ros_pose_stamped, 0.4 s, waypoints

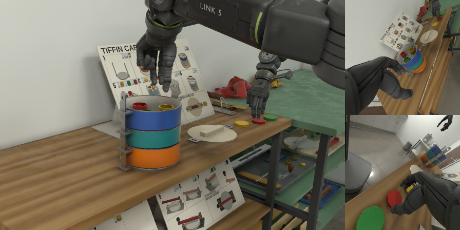R 321 -379 34, 0 1 -100, 32 95 1, 54, tips 13 6 105, 20 72 106, 5 73 106, -9 34 56, -18 33 50. L 531 231 254, 0 0 -100, -48 88 1, 46, tips 13 -10 105, 20 -69 105, 6 -69 105, -8 -34 56, -18 -33 50. Base. Camera 366 941 414, 19 -94 -29, -98 -21 3
right_pose: {position: {x: 0.3210, y: -0.3785, z: 0.0344}, orientation: {x: 0.162, y: 0.987, z: 0.005, w: 0.001}}
right_gripper: {position: 0.0539}
right_thumb: {thumb_x: 0.0127, thumb_y: 0.0062, thumb_z: 0.1050}
right_index: {index_x: 0.0200, index_y: 0.0723, index_z: 0.1060}
right_middle: {middle_x: 0.0052, middle_y: 0.0730, middle_z: 0.1056}
right_ring: {ring_x: -0.0086, ring_y: 0.0341, ring_z: 0.0556}
right_little: {little_x: -0.0179, little_y: 0.0328, little_z: 0.0504}
left_pose: {position: {x: 0.5312, y: 0.2314, z: 0.2543}, orientation: {x: 0.248, y: -0.969, z: -0.003, w: 0.001}}
left_gripper: {position: 0.0461}
left_thumb: {thumb_x: 0.0126, thumb_y: -0.0101, thumb_z: 0.1045}
left_index: {index_x: 0.0201, index_y: -0.0686, index_z: 0.1053}
left_middle: {middle_x: 0.0057, middle_y: -0.0688, middle_z: 0.1051}
left_ring: {ring_x: -0.0084, ring_y: -0.0342, ring_z: 0.0556}
left_little: {little_x: -0.0176, little_y: -0.0330, little_z: 0.0502}
base: {forward: 0.0000, left: 0.0000, turn_left: 0.000}

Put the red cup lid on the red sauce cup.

right_pose: {position: {x: 0.3197, y: -0.3802, z: 0.0315}, orientation: {x: 0.162, y: 0.987, z: 0.010, w: -0.001}}
right_gripper: {position: 0.0581}
right_thumb: {thumb_x: 0.0128, thumb_y: 0.0044, thumb_z: 0.1049}
right_index: {index_x: 0.0199, index_y: 0.0744, index_z: 0.1050}
right_middle: {middle_x: 0.0052, middle_y: 0.0741, middle_z: 0.1055}
right_ring: {ring_x: -0.0086, ring_y: 0.0342, ring_z: 0.0555}
right_little: {little_x: -0.0178, little_y: 0.0328, little_z: 0.0505}
left_pose: {position: {x: 0.5312, y: 0.2313, z: 0.2543}, orientation: {x: 0.248, y: -0.969, z: -0.002, w: 0.001}}
left_thumb: {thumb_x: 0.0125, thumb_y: -0.0103, thumb_z: 0.1045}
left_index: {index_x: 0.0201, index_y: -0.0688, index_z: 0.1053}
left_little: {little_x: -0.0174, little_y: -0.0331, little_z: 0.0503}
base: {forward: 0.0000, left: -0.0001, turn_left: 0.000}
